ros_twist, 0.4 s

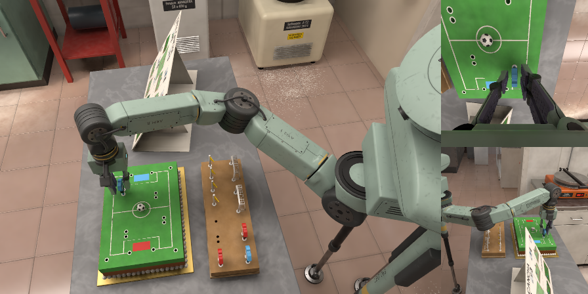R 831 53 112, 1 0 -100, 94 33 1, 24. Base. Camera 461 481 907, 12 -60 -79, -98 -20 0

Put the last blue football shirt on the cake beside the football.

twist: {linear: {x: -0.015, y: 0.006, z: 0.092}, angular: {x: 0.00, y: 0.01, z: 0.00}}
gripper: {position: 0.024}
cmd_vel: {linear: {x: 0.000, y: 0.000}, angular: {z: 0.000}}
